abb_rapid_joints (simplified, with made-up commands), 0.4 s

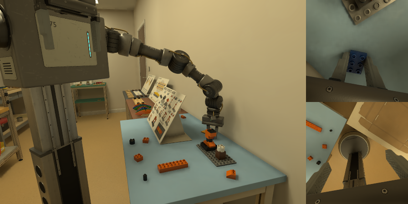R joints 142 21 -109 131 -58 37 -158, 363 -132 486, 0 0 -100, 0 -100 0, 110. L joints 70 41 -121 45 -47 17 16, 539 539 15, 0 0 -100, -100 -1 0, 31. Torso joints 924. Camera 739 -378 439, -53 81 -23, 84 54 -3
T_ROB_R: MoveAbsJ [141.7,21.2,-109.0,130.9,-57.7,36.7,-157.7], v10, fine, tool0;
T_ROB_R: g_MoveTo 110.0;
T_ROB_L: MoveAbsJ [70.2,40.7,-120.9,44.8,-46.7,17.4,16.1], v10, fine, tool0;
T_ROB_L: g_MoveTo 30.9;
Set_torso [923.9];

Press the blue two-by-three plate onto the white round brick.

T_ROB_R: MoveAbsJ [141.7,21.2,-109.0,130.9,-57.7,36.6,-157.7], v10, fine, tool0;
T_ROB_L: MoveAbsJ [78.6,46.8,-117.8,57.5,-54.7,11.6,21.0], v200, fine, tool0;
T_ROB_L: g_MoveTo 20.2;
